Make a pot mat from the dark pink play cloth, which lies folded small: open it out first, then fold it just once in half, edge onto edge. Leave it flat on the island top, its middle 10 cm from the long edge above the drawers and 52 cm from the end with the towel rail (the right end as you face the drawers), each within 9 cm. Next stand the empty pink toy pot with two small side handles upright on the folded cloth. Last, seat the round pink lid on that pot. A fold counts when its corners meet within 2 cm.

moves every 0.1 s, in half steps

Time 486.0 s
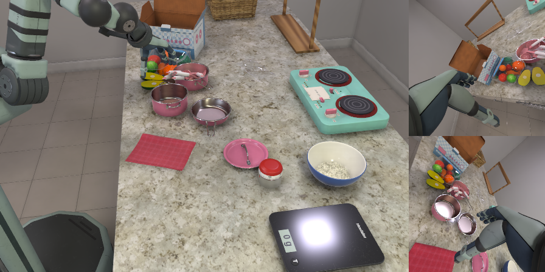C539 R464624487501600500561500579081t513490603i518589604m503590605r489590602e397558490 L410605571500600500439500421081t513510603i518411604m503411605r489410602e327562545

R497498500 L496498499
R497494500 L496494499
R496484499e503486500 L497484500e503488500
R496470499e501470501 L497470500e503470503
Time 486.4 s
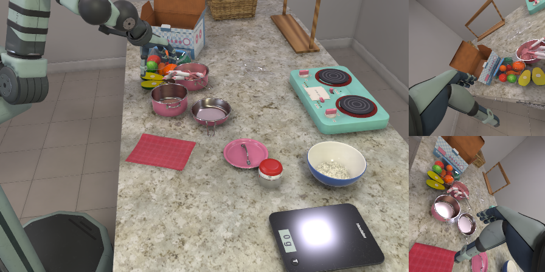C539 R464622487500600500561500580081t513490603i518589604m503590605r489590602e397558490 L410603571500600500439500421081t513510603i518411604m503411605r489410602e327562545

R496456499e501458501 L496458499e501458501
R496446501e499456499 L494448500e504458496
R497446500e499456499 L496446501e504458493
R497448500e500456497 L497448500e504458496
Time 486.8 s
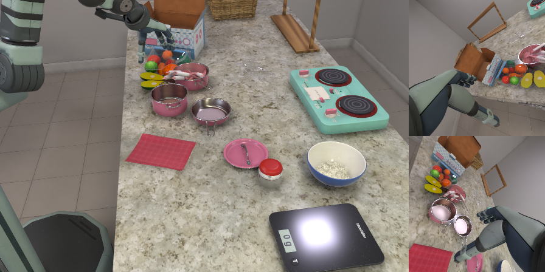C539 R464612487500600500561500579081t513490603i518589604m503590605r489590602e397548490 L410593571500600500439500421081t513510603i518411604m503411605r489410602e327553544

R497454500e503456500 L497454497e503458500
R497454500e503456500 L496454499e503458500
R496456499e503458500 L496456501e501458501
R496454499e503458500 L496456501e503458500
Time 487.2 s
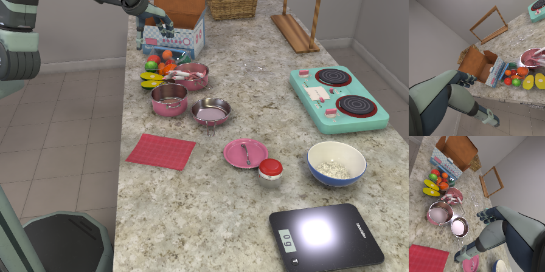C539 R464603487500600500561500579081t513490603i518589604m503590605r489590602e396539490 L410583571500600500439500421081t513510603i518411604m503411605r489410602e327543544

R496456499e503458500 L496458499e503458500
R497456500e503458500 L496456499e503458500
R497458500e504458501 L496458499e503458503
R497464500e507460504 L497466500e501458507
